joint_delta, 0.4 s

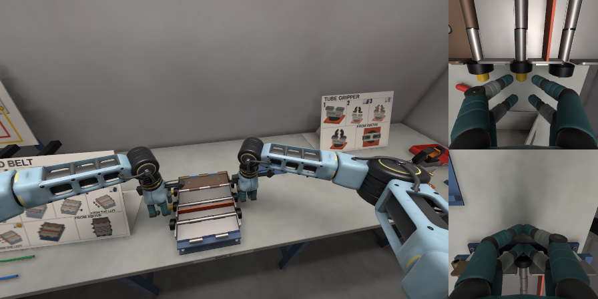R joints 74 41 -87 101 -103 85 60, 464 -147 63, 0 0 -100, -100 0 0, 0, tips 19 -5 130, 19 6 131, -19 6 130, -19 -5 131. L joints 91 41 -106 103 -92 75 -118, 460 147 72, 0 0 -100, -100 0 0, 27, tips 18 20 131, 19 -23 131, -19 -16 130, -19 17 130. Torso joints 736. Base. Camera 138 -14 594, 74 -12 -66, -16 -99 0

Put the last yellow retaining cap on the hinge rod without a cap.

R499512501504501499492500t500507497i500488494m500488494r500512494 L520519513513518523490499t500501500i500502501m500496501r500504501 B500500500
